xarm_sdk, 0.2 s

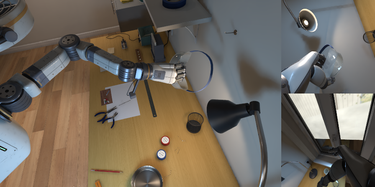R 387 -44 742, 44 64 -63, 77 -63 -10, 96, tips 15 -12 123, 21 106 124, 4 106 125, -13 107 122, -28 104 102. L 413 642 415, 0 89 -45, -100 -1 -2, 39, tips 16 -19 124, 20 -78 125, 4 -68 126, -13 -69 122, -28 -68 109. Camera 636 178 934, -43 45 -78, 81 57 -12
right.set_servo_cartesian([386.9, -44.4, 742.3, -171.1, -50.6, 44.1])
right.set_gripper_position(850)
right.move_thumb(14.9, -11.9, 123.1)
right.move_index(21.1, 105.6, 124.2)
right.move_middle(3.9, 106.2, 125.3)
right.move_ring(-12.6, 106.7, 121.6)
right.move_little(-28.2, 104.3, 102.2)
left.set_servo_cartesian([413.2, 642.5, 414.6, -177.3, 62.9, -87.1])
left.set_gripper_position(347)
left.move_thumb(16.0, -18.6, 124.1)
left.move_index(19.6, -77.8, 125.3)
left.move_middle(3.9, -67.9, 125.8)
left.move_ring(-12.9, -69.1, 121.6)
left.move_little(-27.7, -68.1, 109.4)

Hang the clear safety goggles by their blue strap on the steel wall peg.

right.set_servo_cartesian([386.7, -44.5, 742.4, -171.1, -50.7, 44.1])
left.set_servo_cartesian([425.3, 646.1, 437.6, -145.3, 61.4, -59.1])
left.set_gripper_position(216)
left.move_thumb(16.0, -61.6, 107.1)
left.move_index(20.2, -52.4, 119.4)
left.move_middle(4.5, -51.1, 119.0)
left.move_ring(-12.5, -62.3, 119.7)
left.move_little(-26.7, -66.8, 109.1)
